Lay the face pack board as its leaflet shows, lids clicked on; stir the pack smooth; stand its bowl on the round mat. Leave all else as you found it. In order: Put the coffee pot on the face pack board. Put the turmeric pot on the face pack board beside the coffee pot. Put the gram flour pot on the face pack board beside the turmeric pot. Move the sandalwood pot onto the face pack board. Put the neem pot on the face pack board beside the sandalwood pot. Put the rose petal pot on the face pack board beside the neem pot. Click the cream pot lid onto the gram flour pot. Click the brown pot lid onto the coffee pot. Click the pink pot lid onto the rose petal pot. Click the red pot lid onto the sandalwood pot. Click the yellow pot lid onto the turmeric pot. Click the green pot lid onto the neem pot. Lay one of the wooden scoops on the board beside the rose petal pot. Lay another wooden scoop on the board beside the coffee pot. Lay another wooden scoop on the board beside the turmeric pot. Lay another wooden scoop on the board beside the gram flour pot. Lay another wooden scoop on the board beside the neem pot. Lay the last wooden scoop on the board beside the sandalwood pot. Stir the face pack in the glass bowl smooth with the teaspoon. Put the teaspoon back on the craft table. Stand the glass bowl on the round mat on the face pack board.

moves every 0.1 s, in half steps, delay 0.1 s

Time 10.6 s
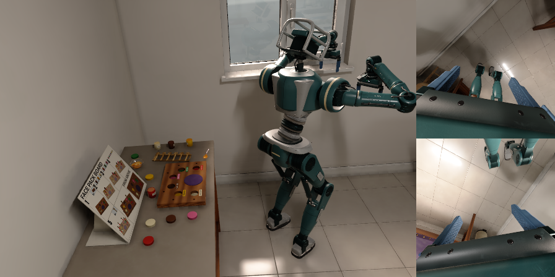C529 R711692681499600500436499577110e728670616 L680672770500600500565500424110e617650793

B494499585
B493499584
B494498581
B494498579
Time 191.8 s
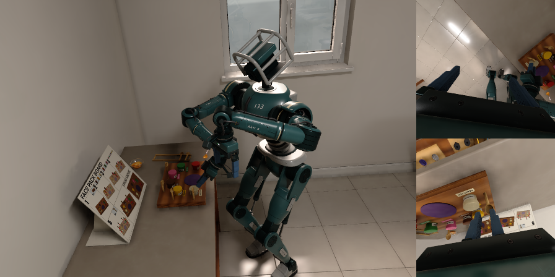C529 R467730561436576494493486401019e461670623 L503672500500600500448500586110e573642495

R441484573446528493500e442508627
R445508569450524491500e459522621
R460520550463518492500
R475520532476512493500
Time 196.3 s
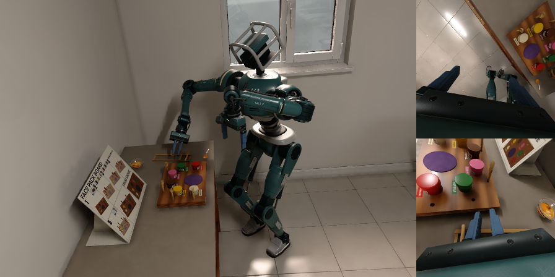C529 R432743651476566429405470504019e454679757 L513672549500600500441500581110e584642551

R514516546486512459500e515472528
R511514538491510469500e510478518
R508510527494506478500
R506506514497504489500
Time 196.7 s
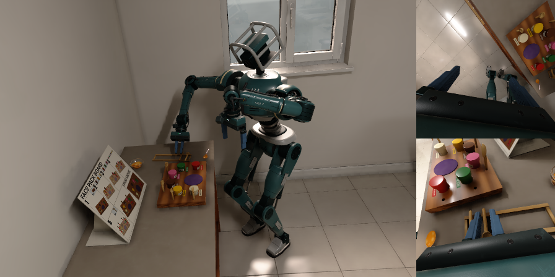C529 R435746661487564424401496514019e458674764 L513672549500600500441500581110e584642551

R502502504498502496500
hold
hold
hold
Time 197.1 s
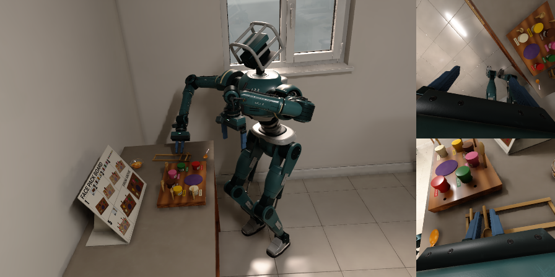C529 R435747662488564424401500516019e459673765 L513672549500600500441500581110e584642551

R501508499
R506518497
R506530497
R506534497
R506532497
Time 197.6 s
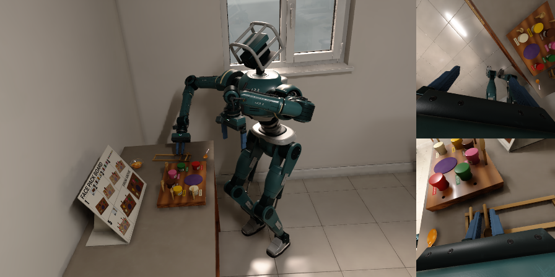C529 R436750661488564424401500515019e458674764 L513672549500600500441500581110e584642551

R504522498500502500500
R501510499
hold
hold
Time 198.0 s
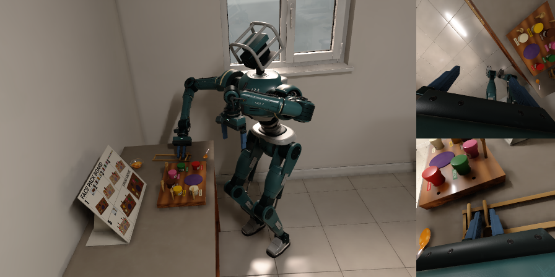C529 R437755661488564424401500516019e457677762 L513672549500600500441500581110e584642551

R500500500500500500480
hold
hold
hold
hold
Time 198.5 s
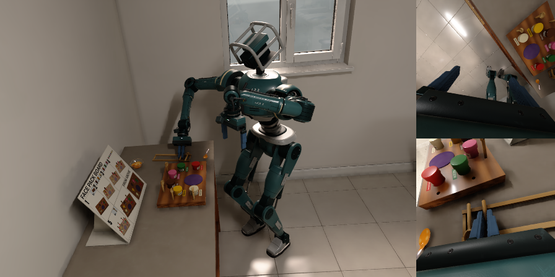C529 R437755661487564424401500516008e457677762 L513672549500600500441500581110e584642551

hold
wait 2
R500492500501498501500
R499482499502496507500
R500474492505492518500
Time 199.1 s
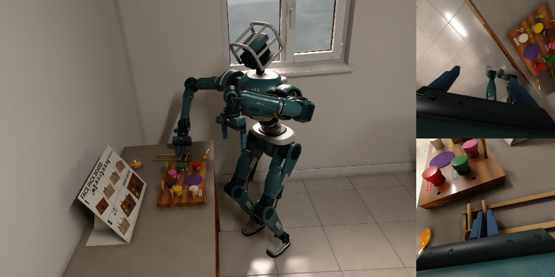C529 R436754661488564424401499515007e457676762 L513672549500600500441500581110e584642551

R500470486509488531500
R497472480515482545500
R494478475521478559500
R494482472527474564500
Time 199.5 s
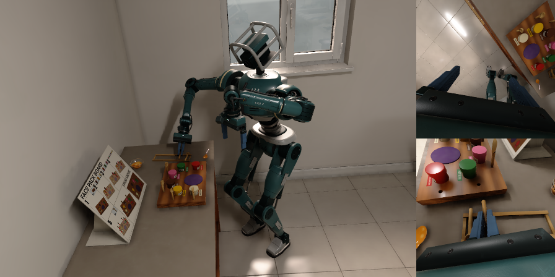C529 R436748658479566428404473504007e459678764 L513672549500600500441500581110e584642551

R495482473531472563500
R497482472535470561500
R499484472538470559500
R499486472542468554500
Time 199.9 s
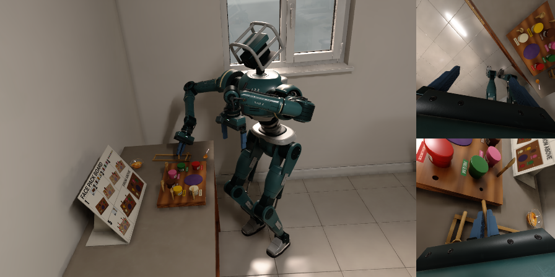C529 R435745652462568437427436475007e456682758 L513672549500600500441500581110e584642551

R498486473546468550500
R501488473549468547500
R502486472550468543500e467488427
R501486473553466540500e467474419
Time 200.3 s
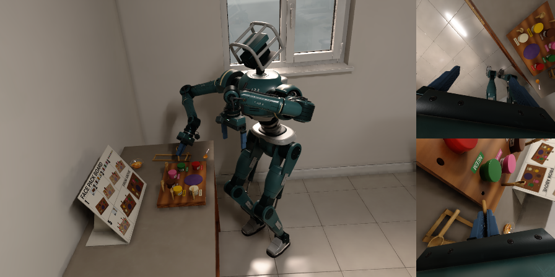C529 R435742647450571450462431439007e450683746 L513672549500600500441501581110e584642551

R499488475555466536500e471470417
R501490476557466533500
R504490473559466528500
R504490473559464523500
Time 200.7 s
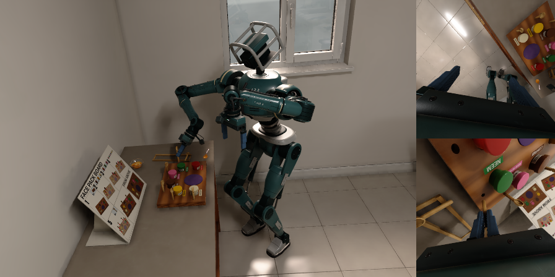C529 R435740642442574466496456411007e444678729 L513672549500600500441501581110e584642551

R502492474557466519500
R501500479547472514500
R501510482536478509500
R501514490521486504500
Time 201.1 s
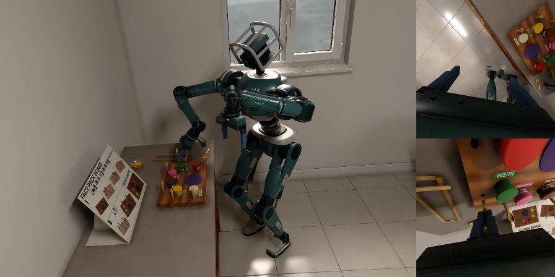C529 R435739637438576481521492402007e443673713 L513672549500600500441501581110e584642551

R501514496510494501500
R501510499503498500500
hold
R500500500
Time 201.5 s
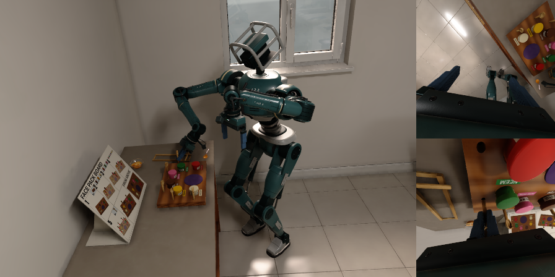C529 R435741635438577483525499403007e443673709 L513672549500600500441500581110e584642551

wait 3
R497502500
R497506500
R497508500
R500510500
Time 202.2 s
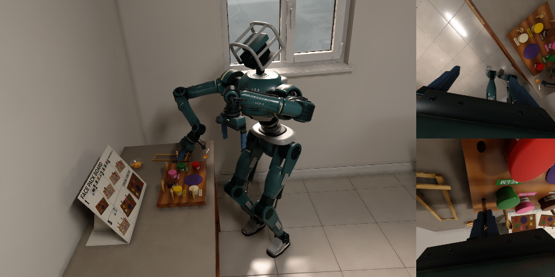C529 R435742636439577483525499403007e443673709 L513672549500600500441500581110e584642551

R500510500
R500510500
R500512500
R500512500
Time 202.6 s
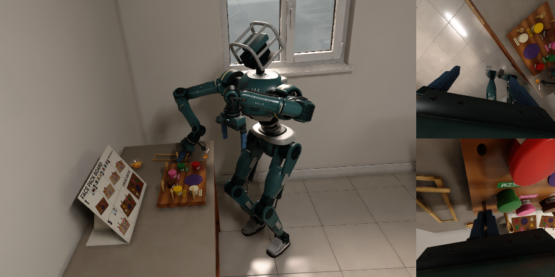C529 R435744635438577483525499403007e443674709 L513672549500600500441500581110e584642551

R501512501
R501510501
R500510500
R499506501500500500500
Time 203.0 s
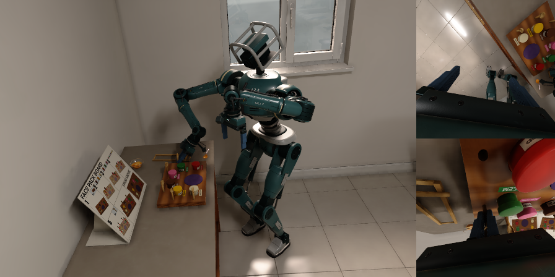C529 R435746635439577483525499403007e443676708 L513672549500600500441500581110e584642551

R499502501500500500514
R500500500500500500512
hold
hold
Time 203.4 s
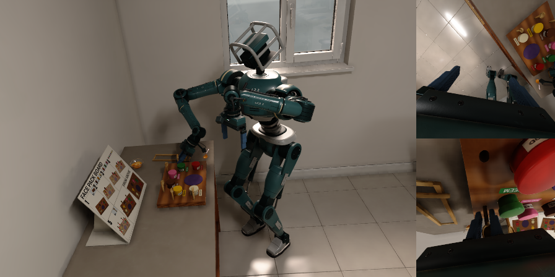C529 R435747636439577483525499403019e443676708 L513672549500600500441500581110e584642551

R500500500
hold
hold
R506492503
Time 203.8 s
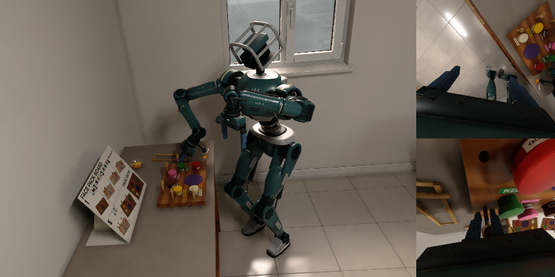C529 R435747636439577483525499403019e443676708 L513672549500600500441500581110e584642551

R513482504
R524466507
R534454511496502499500
R533448515489508497500
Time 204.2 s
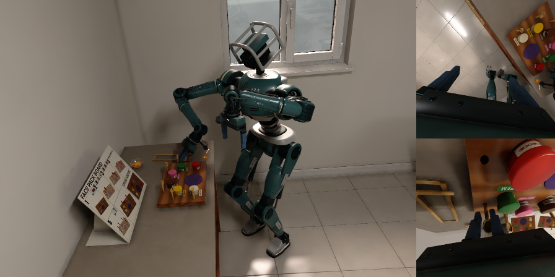C529 R439742637439577483525498403019e443675709 L513672549500600500441500581110e584642551

R523448516477514495500
R502456516464522491500
R481468517454528487500
R464478518449532481500
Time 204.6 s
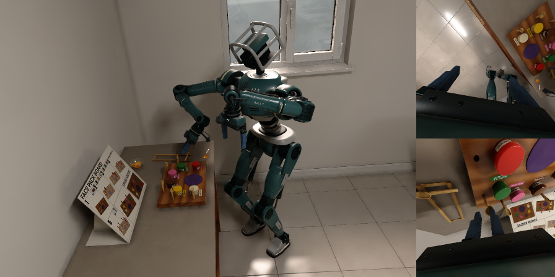C529 R442732640440576475513478403019e442672716 L513672549500600500441500581110e584642551

R457482517444534477500
R458488518443534473500
R461492521444534469500
R469500526445534464500e525502584
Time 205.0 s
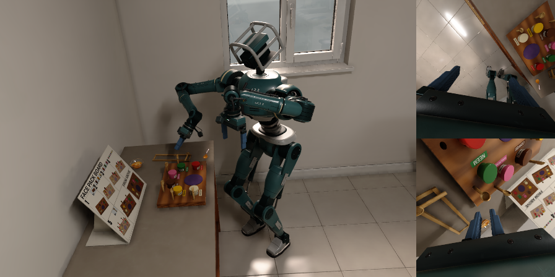C529 R434729644445573459484443420019e444674734 L513672549500600500441500581110e584642551

R478508532447534460500e530504581
R489520534448532456500e534506577
R497526535451532453500
R506528531456530450500
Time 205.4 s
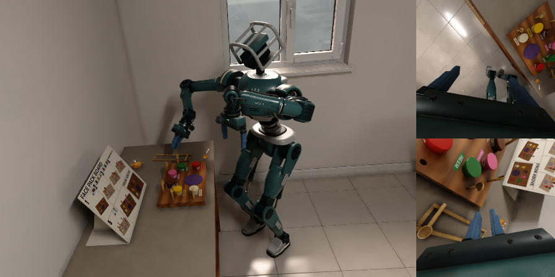C529 R430732650455570444448429453019e450676751 L513672549500600500441500581110e584642551

R518528528458530446500
R527530523461530443500
R536534523465530439500
R539536520469528437500
